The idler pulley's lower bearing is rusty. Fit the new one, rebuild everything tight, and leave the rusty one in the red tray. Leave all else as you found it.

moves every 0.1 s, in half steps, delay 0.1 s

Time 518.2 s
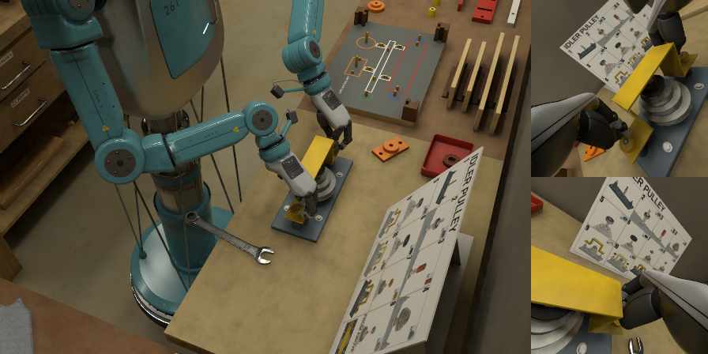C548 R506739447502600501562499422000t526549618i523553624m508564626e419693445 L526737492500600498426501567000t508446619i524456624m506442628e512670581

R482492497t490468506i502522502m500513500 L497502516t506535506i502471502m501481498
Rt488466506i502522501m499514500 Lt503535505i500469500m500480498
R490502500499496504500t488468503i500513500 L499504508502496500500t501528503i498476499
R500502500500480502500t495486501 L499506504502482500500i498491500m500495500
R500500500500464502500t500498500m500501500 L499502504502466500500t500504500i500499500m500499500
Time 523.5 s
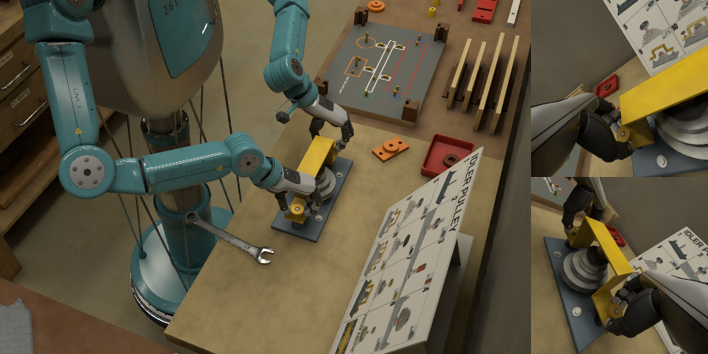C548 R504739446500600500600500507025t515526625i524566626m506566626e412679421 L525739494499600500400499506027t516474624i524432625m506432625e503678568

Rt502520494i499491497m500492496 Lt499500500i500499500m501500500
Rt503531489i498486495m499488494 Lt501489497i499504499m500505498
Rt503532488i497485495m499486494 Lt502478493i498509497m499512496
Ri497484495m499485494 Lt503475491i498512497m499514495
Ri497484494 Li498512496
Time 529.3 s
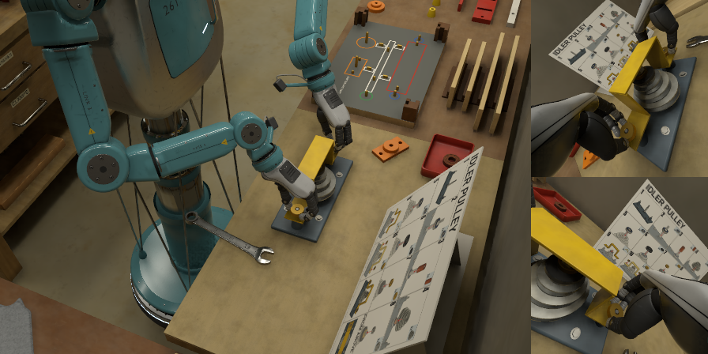C548 R504740446500600500584500445021t514528624i524563625m506564625e413690437 L527739496501600501440500580013t511466622i525433625m506443622e514666584

Lm500502499
Rt515533486m500486494
hold
hold
R497500495500500500500t501527489m500485494 L498500498500500500500
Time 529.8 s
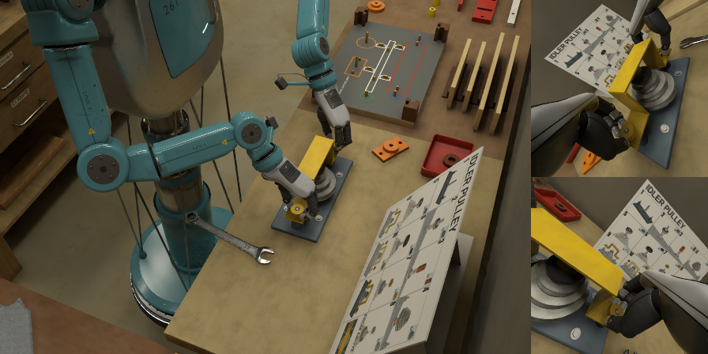C548 R505740447500600501584500445017t525531624i523562625m506564625e413690437 L527739496501600501443500582013t512466623i524433625m506443622e515666584

Rt488511496i499487495m500487495
Rt489504499 Li497520493m500504498
Rt489505499i499487496m499487495 Lt510478491i498518494
R487500502t489506498i498486495
Rt489507497m499487494
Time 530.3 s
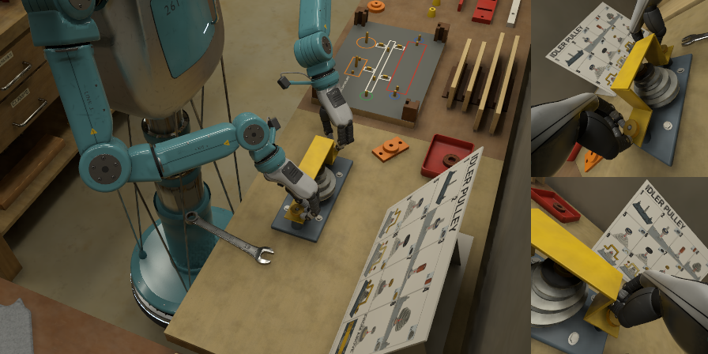C548 R506740446501600500584500445000t530553616i524557625m506558624e414690437 L528739497502600502443499582009t518466623i523435624m506448620e515665585

Rt490504499i498489496m500490495 Lt505489496i499509497
Rt488489504i499500499m500500498 Lt500499500i500500499m500499500
Rt486471508i501513501m501513501 Lt500501500i500499500m500498500
Rt486465508i501518501m500516501 Lt502501500i500499500m500497501
Rt486460508m501515501 Lt503501499i500499500m500497500
Rt484459506m500507500 Lt503501500i500499500m500497501
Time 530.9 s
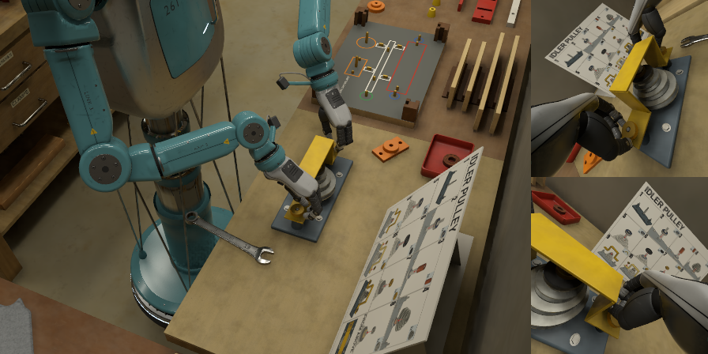C548 R506739447502600501584499445008t528546618i524568626m506569625e414690437 L528739496501600501443500582014t516469623i522432625m506446620e515666585

Rt482469501m500502500 Lt501509500i501492500m500487503
Rt495495500 Lt500513501i501488500m501480504
Rt501509500 Lt499514501m501479504
Rt504512501 Lt498506500i501497500m501490502
Rt503508500 Lt499500500i500503500m500498501
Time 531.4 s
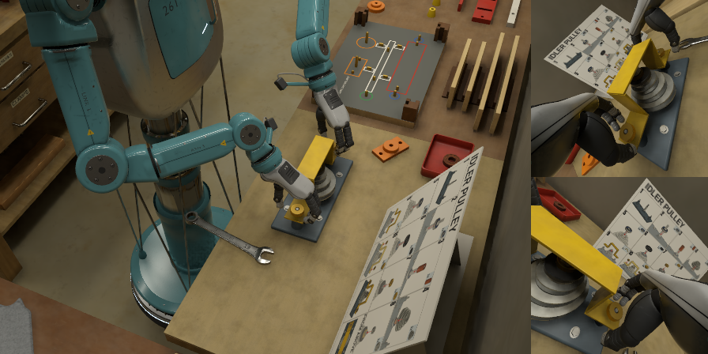C548 R504740446500600501584500445051t512510624i524576626m506576625e413690436 L526739496501600501444500583043t517482624i523420625m506426624e515666584

Lt499498500i500505500
hold
hold
hold
R500482500500502502500 L493480495500500502500t500503500i500496500m500497500
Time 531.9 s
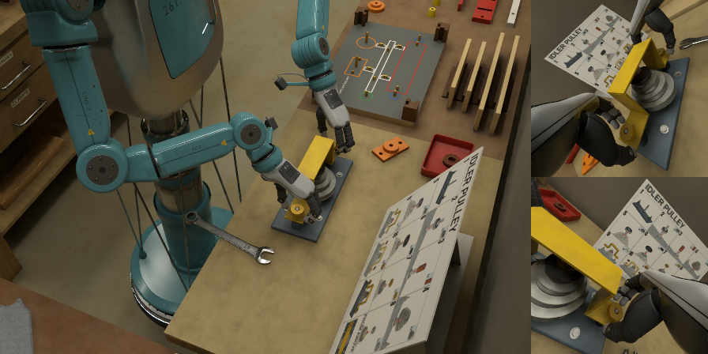C548 R504740446500600501584500445043t515518624i524576626m506576625e413690437 L527739496501600501443500582043t515482624i524424625m506424625e515666584

R496466501 L487460492497502504500t500509500i500491500m500491500
R482458499498498500500 L491444492t500508500m500492500
R465460492498494500500 L499438496500500500500
R442470483500490500500 L501434496
R425484478502486500500 L500436502e517466507
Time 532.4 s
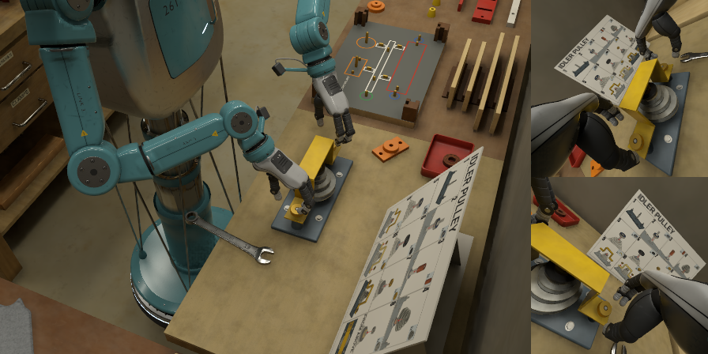C548 R499731445500600500585500447043t515518624i524576626m506576625e410688434 L525726494500600500444500583059t515490624i524416625m506416625e517662586

R415492476502484500500 L491450527500494500500e512474524
R414490478500484502500 L483468552500486500500
R430490483500488502500 L479488573500480500500
R447492488500490500500 L481502584500478500500
R471498493 L483508574500480502500
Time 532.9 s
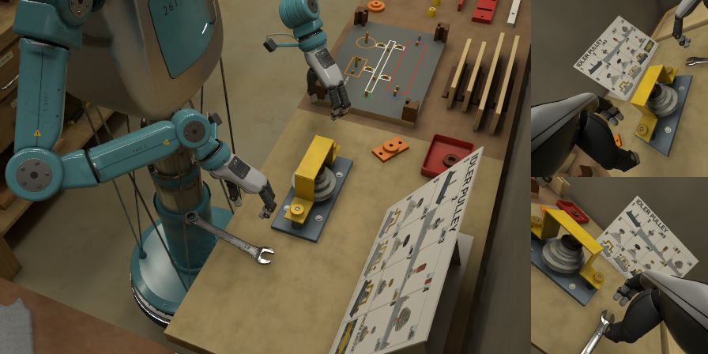C548 R479728440500600500591500458043t515518624i524576626m506576625e390679422 L521717506501600500435501576060t515490624i524416625m506416625e519657595

L486506554502484502500
L493504529502490500500
hold
hold
hold
hold
